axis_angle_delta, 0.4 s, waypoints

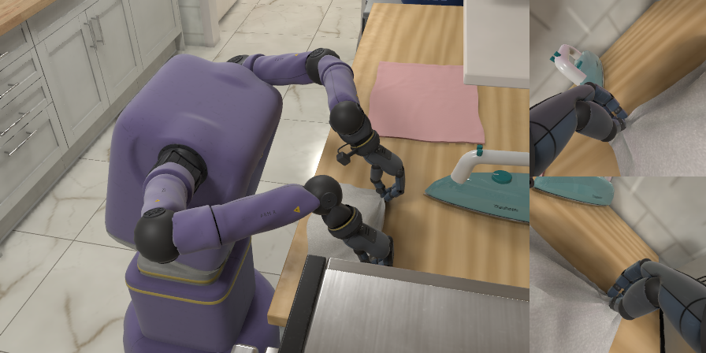R 604 -376 926, -3 1 -100, 100 2 -3, 0, tips 17 36 104, 26 47 106, 7 47 106. L 606 -151 929, -3 0 -100, -100 -2 3, 0, tips 18 -38 104, 26 -48 106, 7 -48 106. Camera 656 -1144 1730, -25 76 -61, 96 27 -6

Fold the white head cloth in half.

right position: 1.7 0.0 -0.3; rotation: -0.04 -1.00 0.09 2.1; thumb: 0.1 1.0 -0.4; index: 0.0 -0.8 -0.3; middle: 0.0 -0.3 -0.1
left position: 1.7 -0.1 -0.3; rotation: 0.03 -1.00 0.01 2.1; gripper: 0.0; thumb: 0.3 -2.4 -1.3; index: 0.0 1.8 -1.0; middle: 0.0 0.9 -0.4
